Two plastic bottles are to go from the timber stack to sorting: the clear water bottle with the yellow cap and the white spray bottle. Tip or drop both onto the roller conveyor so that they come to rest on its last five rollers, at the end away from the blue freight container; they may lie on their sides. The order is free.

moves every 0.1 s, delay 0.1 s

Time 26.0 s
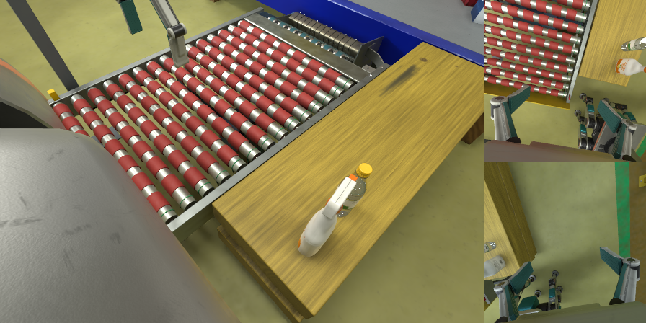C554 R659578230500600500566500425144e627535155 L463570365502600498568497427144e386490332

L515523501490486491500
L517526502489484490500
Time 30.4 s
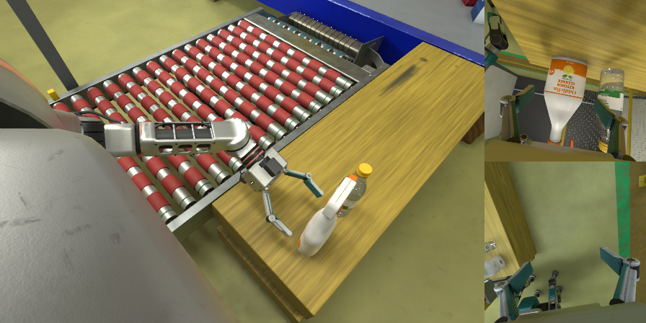C554 R659578230500600500566500425144e627534155 L542656319567542439567500574130e420602336

L526515478
L521513481
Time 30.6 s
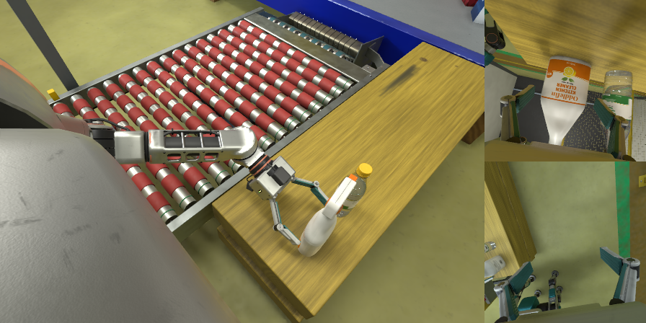C554 R659578230500600500566500425144e627534155 L547659315567542439567500574130e424605334

L516510485
L511508490
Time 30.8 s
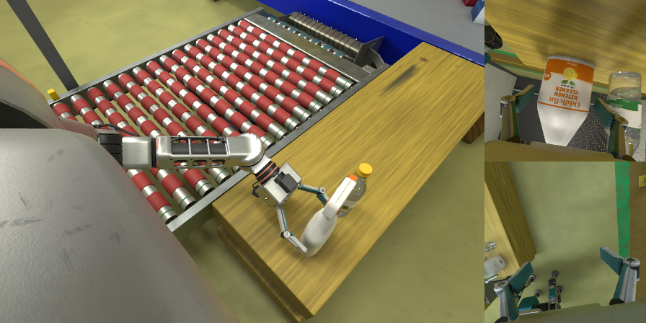C554 R659578230500600500566500425144e626534155 L551661311567542439567500574130e428607332

L506505494
hold
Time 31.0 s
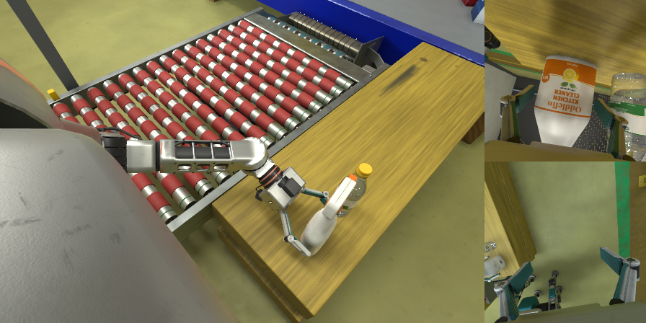C554 R659578230500600500566500425144e626534155 L552662309567542439567500574130e430608331

hold
L500500500500500500460
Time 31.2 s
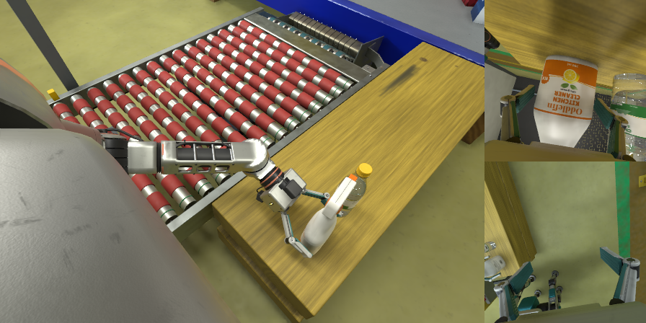C554 R659578230500600500566500425144e627534155 L553663309567542439567500574130e431609331

hold
L500500500
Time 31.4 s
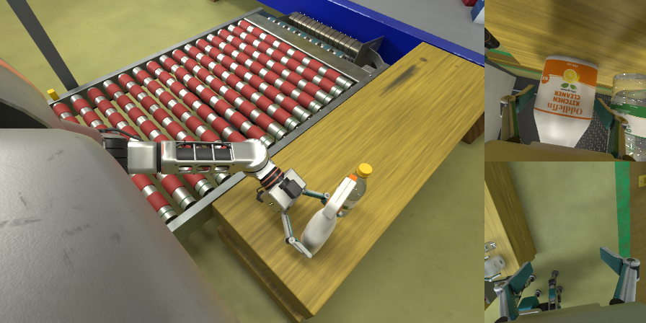C554 R659578230500600500566500425144e627534155 L553663309567542439567500574126e431609331

hold
hold
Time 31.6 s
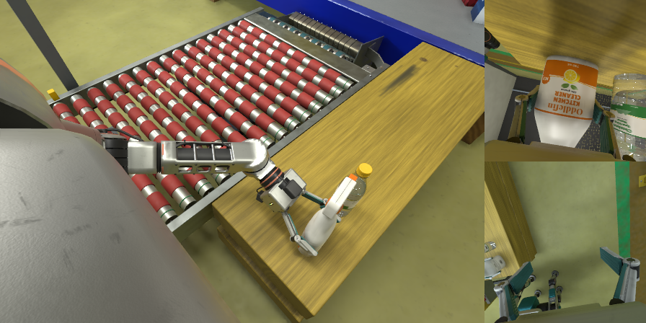C554 R659578230500600500566500425144e627534155 L553663309567542439567500574101e431609331

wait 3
L499496501
L498491501
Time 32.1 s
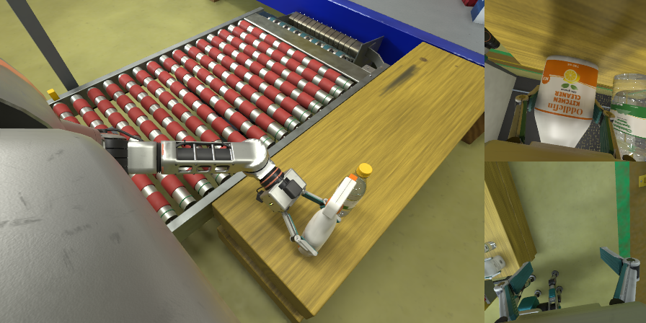C554 R659578230500600500566500425144e627534155 L553663309567542439567500574101e431609331

L493484504
L488477506
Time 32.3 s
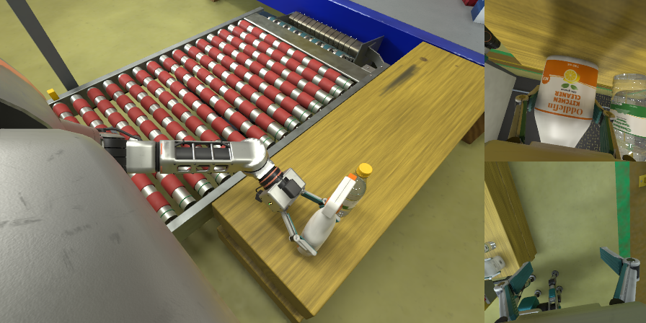C554 R659578230500600500566500425144e626534155 L552662309567543439567500574101e430608331

L479474511501500501500
L472476514502500502500
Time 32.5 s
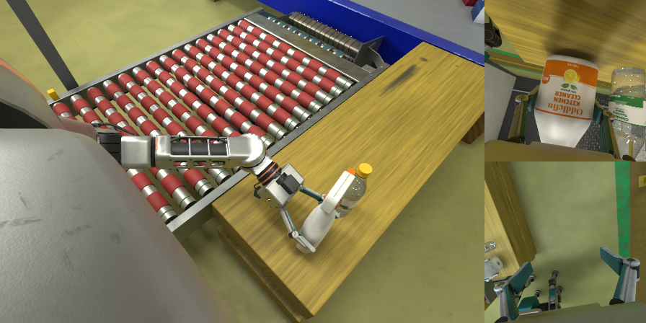C554 R659578230500600500566500425144e626534155 L550658310567543440567500574101e427607333

L465477519504501504500
L460478523506501506500
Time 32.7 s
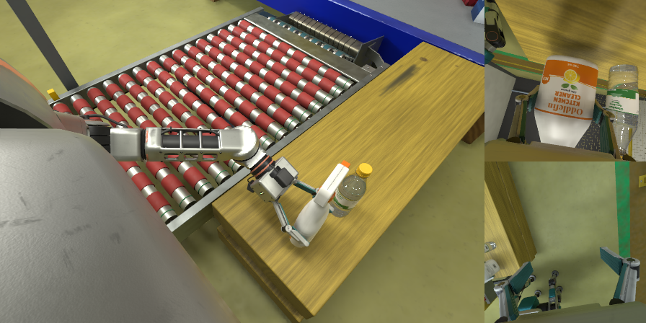C554 R659578230500600500566500425144e626534155 L545654313567545441567499575101e423603335

L456481526508501508500
L454485527509501510500
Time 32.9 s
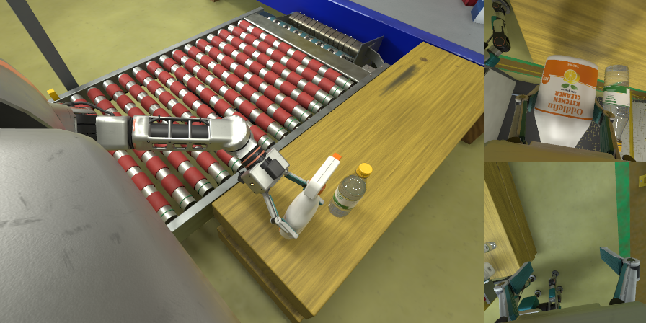C554 R659578230500600500566500425144e626534155 L538650317565549442567499574101e417598339

L453489528510501510500
L452491529510502511500
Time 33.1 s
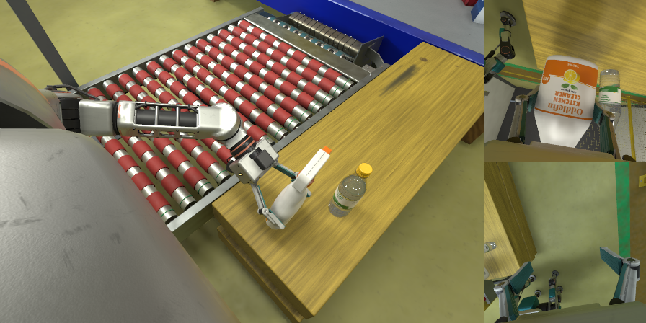C554 R659578230500600500566500425144e626534155 L530648322562556445567499574101e411591343

L451493529511502511500
L451493528511501512500
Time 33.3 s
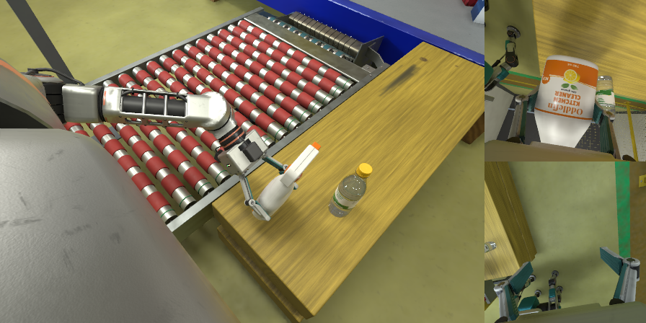C554 R659578230500600500566500425144e626534155 L522647327557564448568498573101e406584345

L450493528511501512500
L450493529512501512500
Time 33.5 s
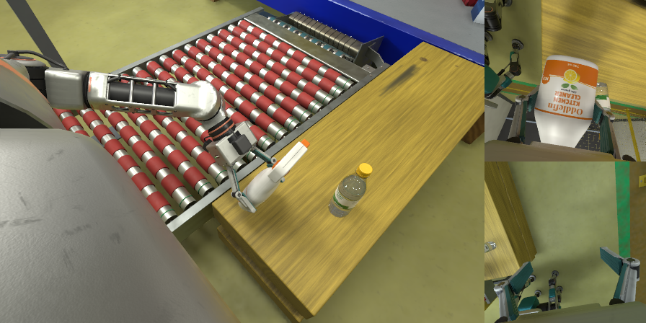C554 R659578230500600500566500425144e626534155 L514646332553571453569498573101e401577348

L451495530512502512500
L452497531512501513500
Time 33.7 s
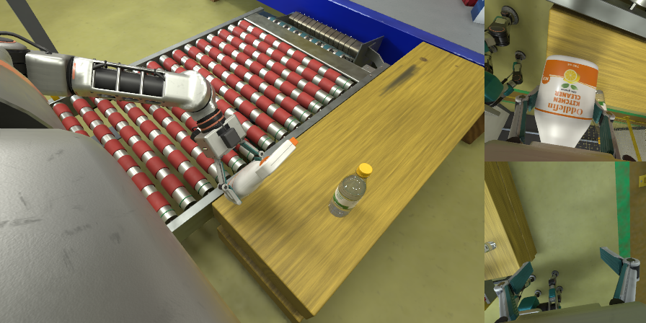C554 R659578230500600500566500425144e626534155 L505645337547578458569497572101e397569349

L452497531512501513500
L451497530512501513500
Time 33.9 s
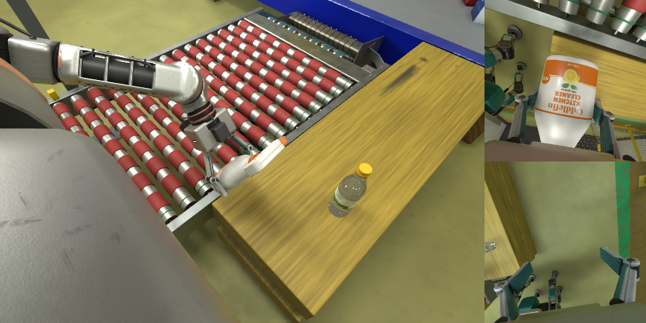C554 R659578230500600500566500425144e626534155 L497645342541584463570497572101e394562350

L450497528512502512500
L449499527512501513500
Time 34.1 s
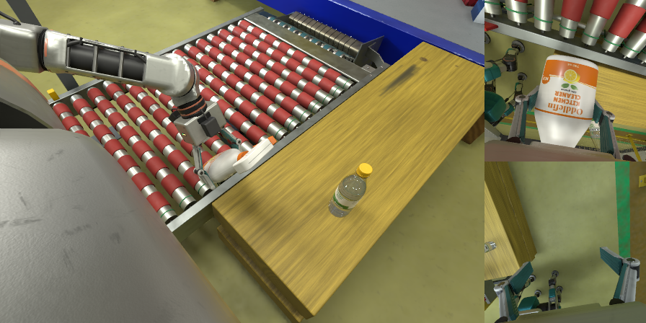C554 R659578230500600500566500425144e626534155 L489645347534589470570497571101e391556350

L450501528512501513500
L451502529512501513500
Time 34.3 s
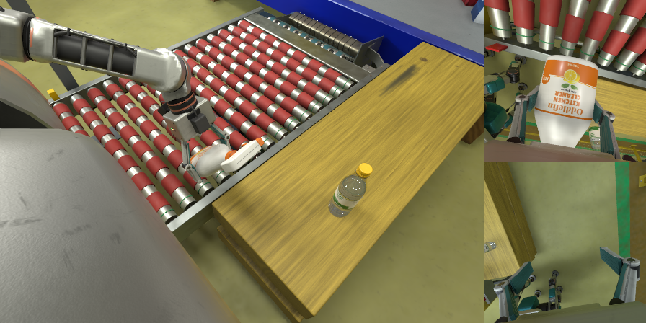C554 R659578230500600500566500425144e626534155 L480645352527593476571497570101e389549350

L453502531512501512500
L453503531512501512500
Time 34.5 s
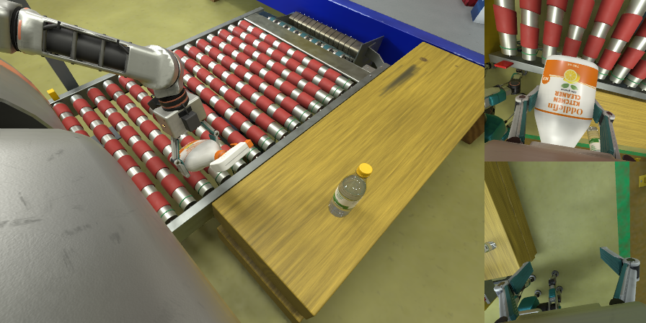C554 R659578230500600500566500425144e626534155 L472646357520596483572497570101e387544349

L453502530512501512500
L452502529512501512500
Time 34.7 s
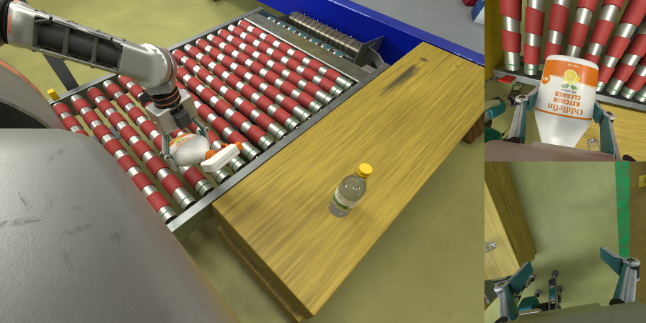C554 R659578230500600500566500425144e626534155 L464647363513599490572497569101e386540349

L451502527512501512500
L451503526512501512500
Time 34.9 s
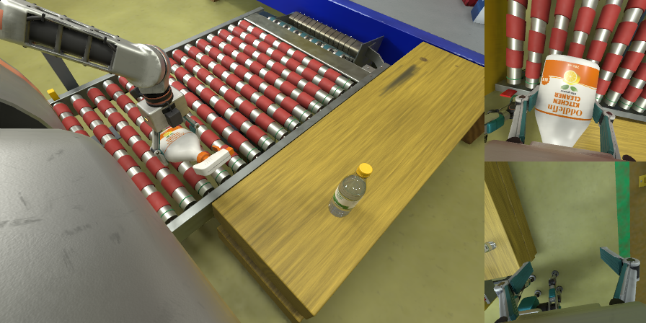C554 R659578230500600500566500425144e626534155 L456648368506600497573498569101e385536348

L452504527511501512500
L451506528511501512500
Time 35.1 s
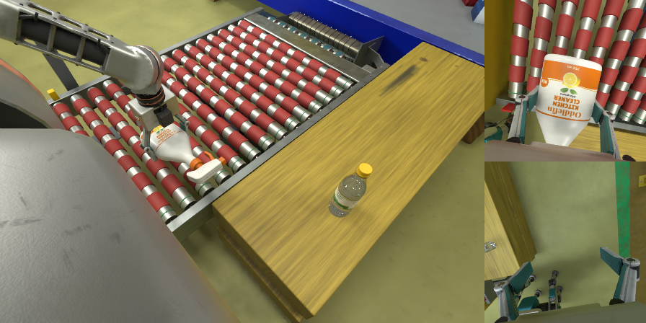C554 R659578230500600500566500425144e627534155 L448649372499600504573498568101e385533348

L452508528511501511500
L452508527510501510500
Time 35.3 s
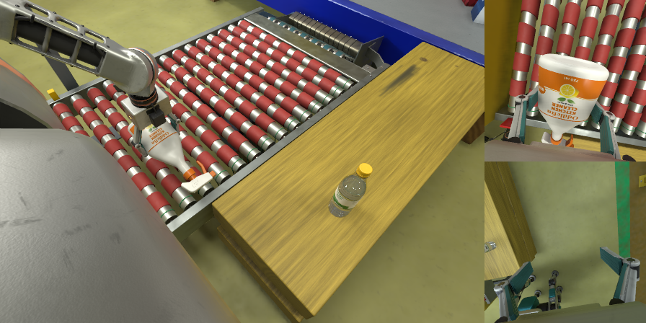C554 R659578230500600500566500425144e627534155 L439650377492599511574499567101e385531348

L454509526510501509500
L453509525509501510500
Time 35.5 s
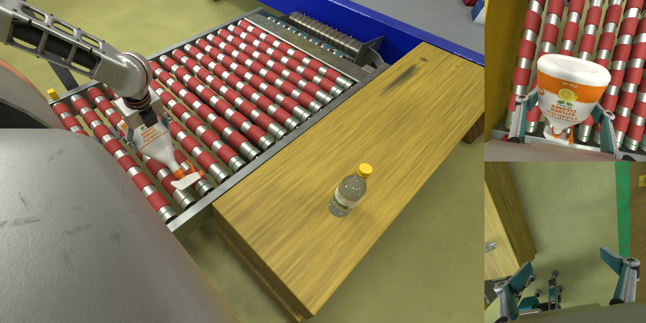C554 R659578230500600500566500425144e627534155 L431652382486598517574499567101e385530347

L453511526509501509500
L453512527508501508500
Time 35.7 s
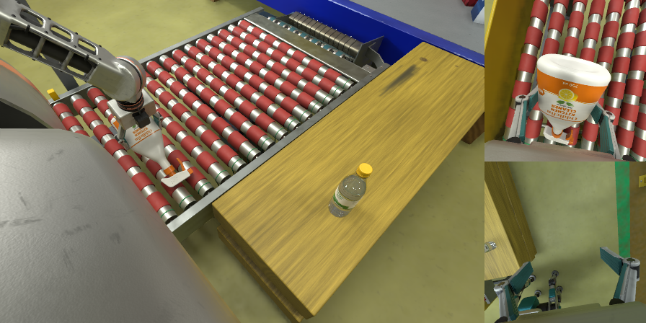C554 R659578230500600500566500425144e627534155 L423655386481596522575499566101e385529347

L453515528508501508500
L456518526507501507500
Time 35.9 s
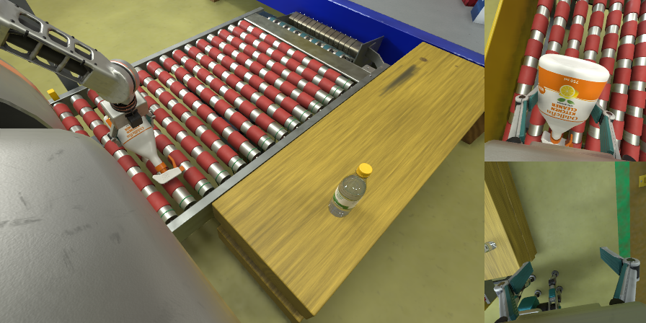C554 R659578230500600500566500425144e627534155 L415657391478594526575499566101e385529348

L460521522
L464524519503500503500
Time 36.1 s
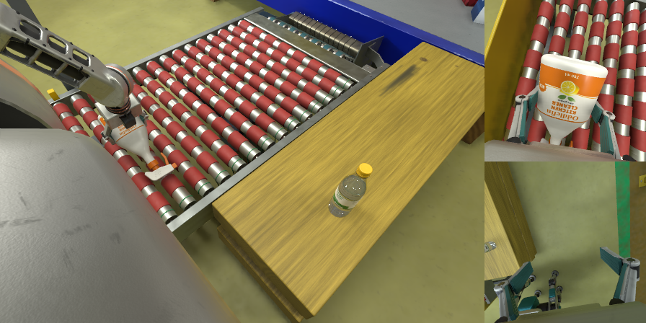C554 R659578230500600500566500425144e627535155 L408661396474592530575500566101e385531348

L472524515502500502500
L479524511
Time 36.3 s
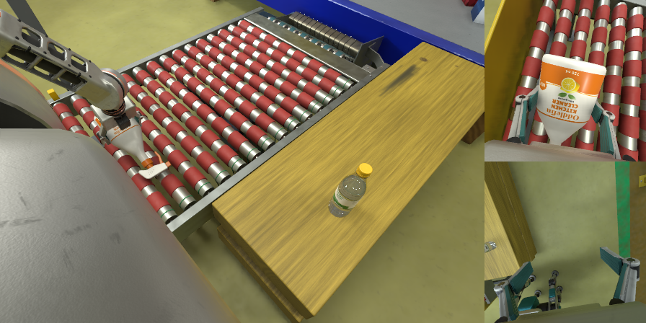C554 R659578230500600500566500425144e627534155 L402665399474591531575500566101e384534348

L486522507
L492520504
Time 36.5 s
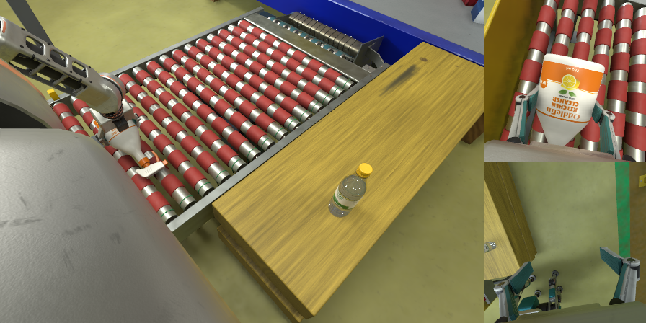C554 R659578230500600500566500425144e627534155 L399670401473591531575500567101e384538348

L496516502
L498511500
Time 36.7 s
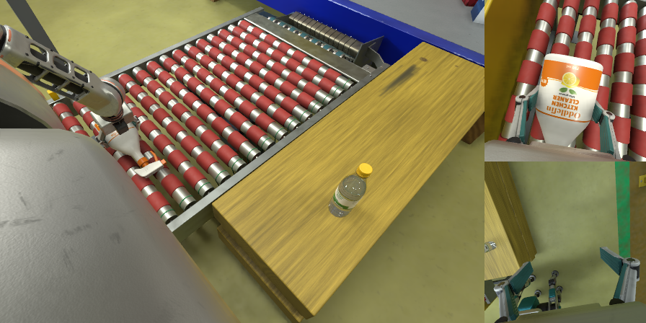C554 R659578230500600500566500425144e627534155 L397673402473591531575500567101e384542347

L499506499
hold
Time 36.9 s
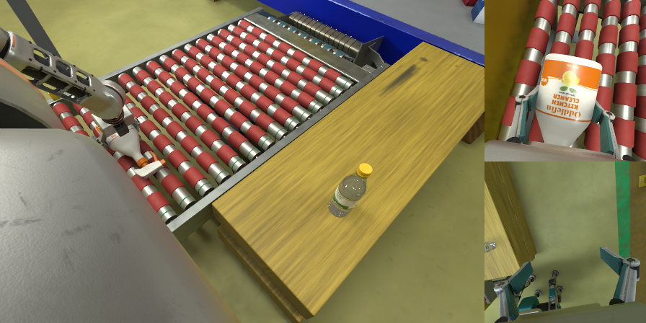C554 R659578230500600500566500425144e627534155 L397676402473591531575500566101e385545347

L501499499
hold
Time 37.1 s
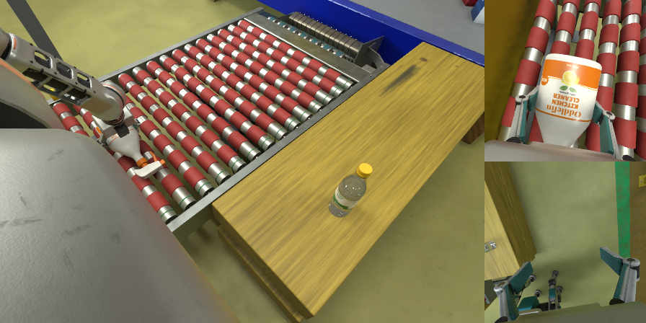C554 R659578230500600500566500425144e627534155 L397676402473591531575500566101e385546347

hold
L501499500501501500532
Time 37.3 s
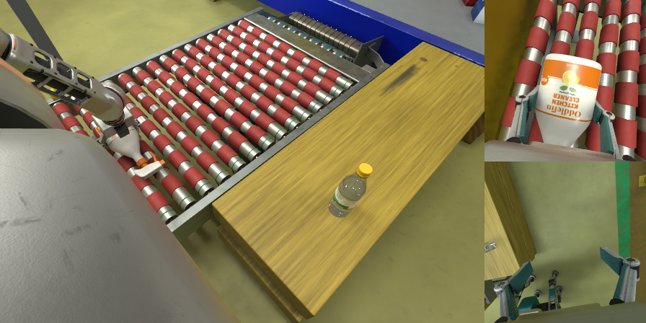C554 R659578230500600500566500425144e627534155 L397676402472591531575500566101e385546347

hold
L500499500500500500500
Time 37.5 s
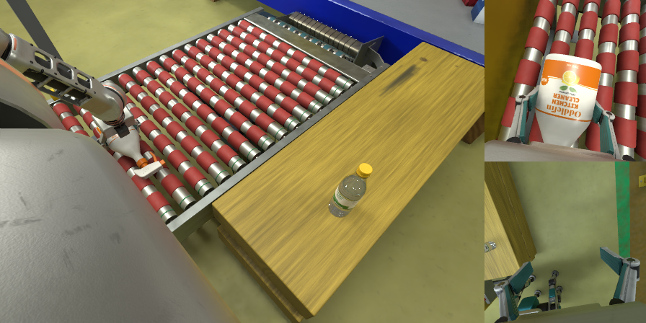C554 R659578230500600500566500425144e627534155 L397676402473591532575500566102e385546347

hold
hold
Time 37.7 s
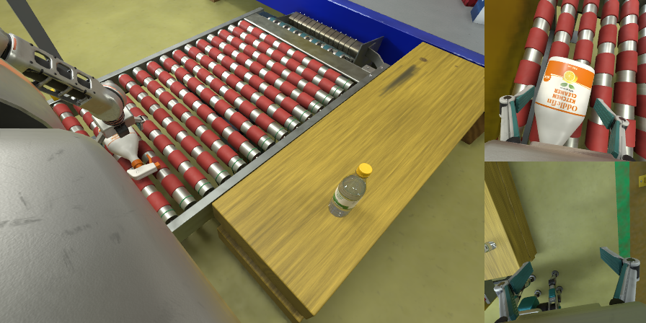C554 R659578230500600500566500425144e627534155 L397676403473591532575500566133e385546347

hold
L502497498
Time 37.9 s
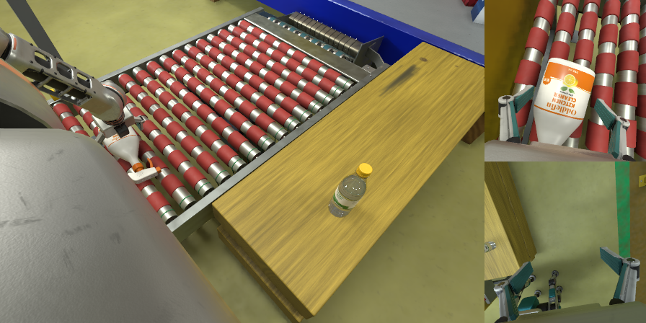C554 R659578230500600500566500425144e627535155 L397676402472591532575500566133e385546347

L504490496
L507481492
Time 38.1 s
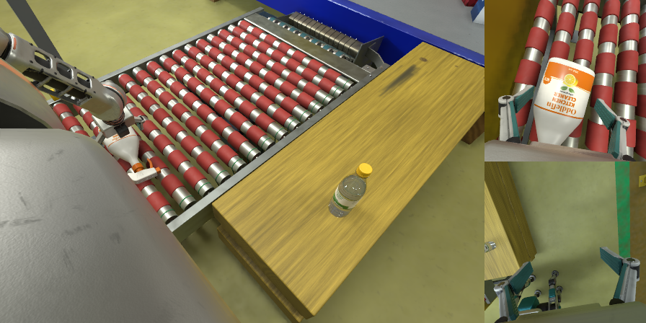C554 R659578230500600500566500425144e627535155 L397676402473591532575500566133e385546347

L510471489
L512465487
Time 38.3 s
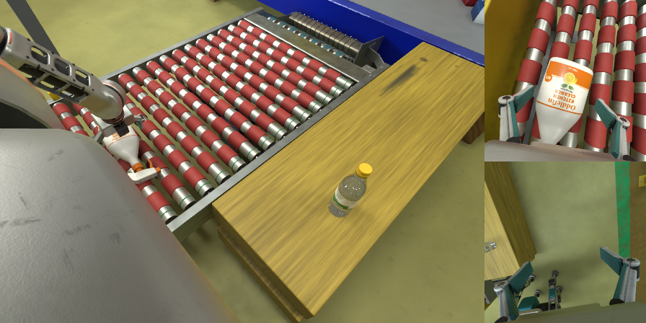C554 R659578230500600500566500425144e627534155 L398672401472591532575500566133e384543347

L511463487
L510466489
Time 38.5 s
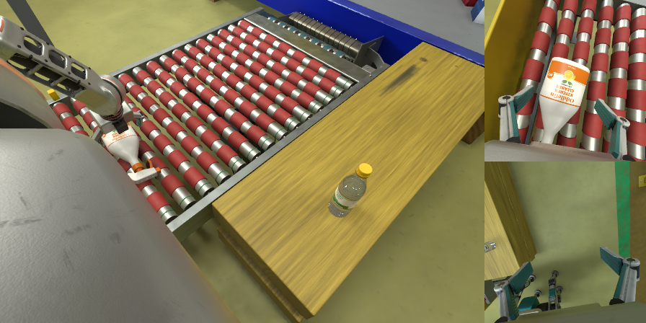C554 R659578230500600500566500425144e627534155 L400666398473591532575500566133e384537348

L508473491
L506482494
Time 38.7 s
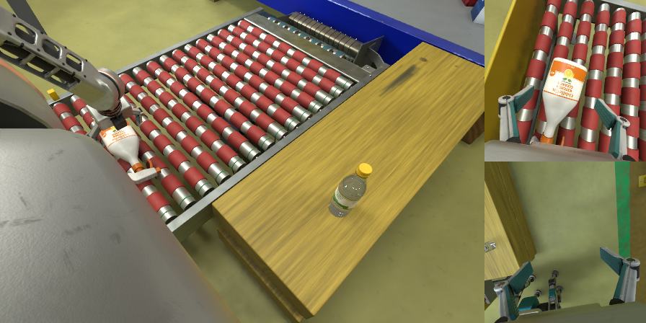C554 R659578230500600500566500425144e627534155 L402660397473591532575500566133e385531348

L503491496
hold
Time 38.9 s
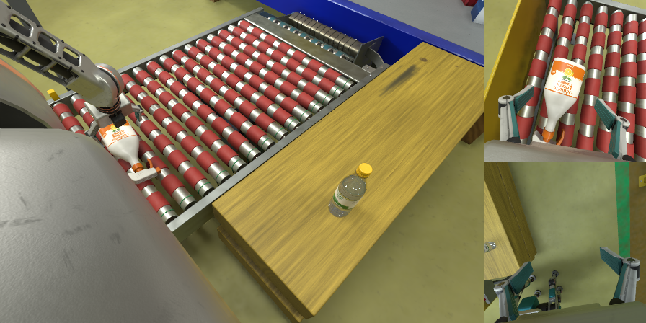C554 R659578230500600500566500425144e627535155 L403657395473591532575500566133e385527348

L501499500
hold
hold
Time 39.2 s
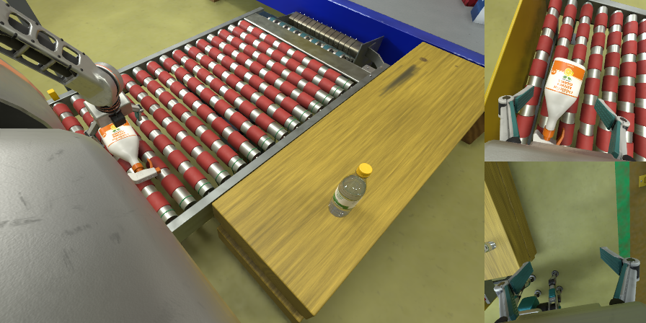C554 R659578230500600500566500425144e627535155 L403657395472591532575500566133e385526347

hold
L506495494
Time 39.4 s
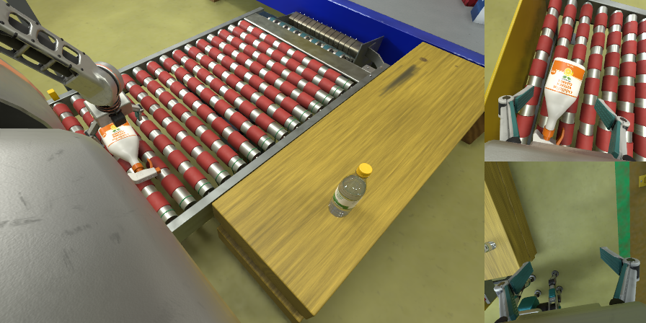C554 R659578230500600500566500425144e626534155 L403657395472591532575500566133e385526347

L514490488499500498500e498492497
L527485483496499495500
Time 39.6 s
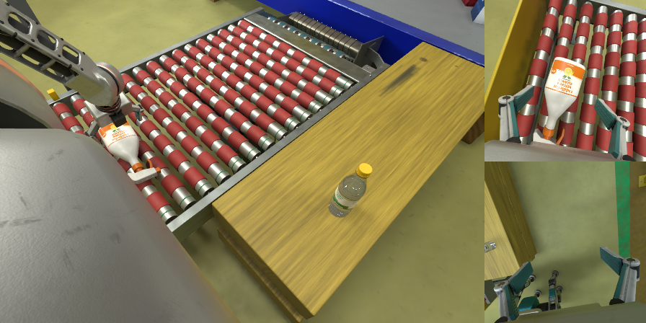C554 R659578230500600500566500425144e627534155 L404656394473591532575500566133e385526347

L537485481493498491500
L547487480491497488500
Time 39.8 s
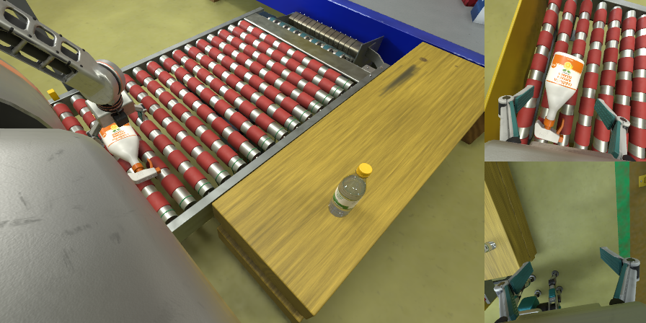C554 R659578230500600500566500425144e627534155 L409653391475592530575499566133e385524347

L552490480490496486500
L555491480489496485500
